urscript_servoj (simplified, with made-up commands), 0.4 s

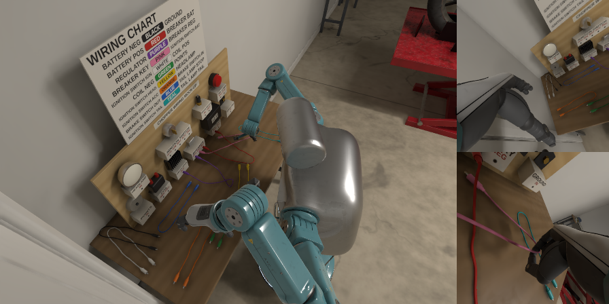R joints 121 60 -137 137 -112 102 -31, 332 -370 842, -23 -6 -97, 23 -97 0, 0, tips 17 41 107, 19 51 108, 7 45 62. L joints 33 124 32 107 125 -92 32, 329 341 1283, 0 0 -100, -100 0 0, 96, tips 15 12 123, 21 -106 124, 4 -106 125. Torso joints 232. Base. Camera 171 576 1927, 20 -59 -78, -97 -25 -6
right: servoj([2.1123, 1.0497, -2.3836, 2.3916, -1.9477, 1.7799, -0.5353])
right: rq_move(255)
right: set_thumb([0.017, 0.041, 0.107])
right: set_index([0.019, 0.051, 0.108])
right: set_middle([0.007, 0.045, 0.062])
left: servoj([0.5821, 2.1583, 0.5595, 1.8713, 2.1840, -1.6133, 0.5568])
left: rq_move(0)
left: set_thumb([0.015, 0.012, 0.123])
left: set_index([0.021, -0.106, 0.124])
left: set_middle([0.004, -0.106, 0.125])
set_torso([0.232])
set_base([0.000, 0.000, 0.0000])

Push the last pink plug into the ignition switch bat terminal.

right: servoj([2.1040, 1.1031, -2.3912, 2.3976, -1.9855, 1.7840, -0.5741])
right: rq_move(254)
right: set_thumb([0.019, 0.049, 0.103])
right: set_index([0.021, 0.044, 0.103])
left: servoj([0.5821, 2.1539, 0.5559, 1.8801, 2.1800, -1.6100, 0.5605])
set_torso([0.235])
set_base([0.000, 0.000, -0.0002])
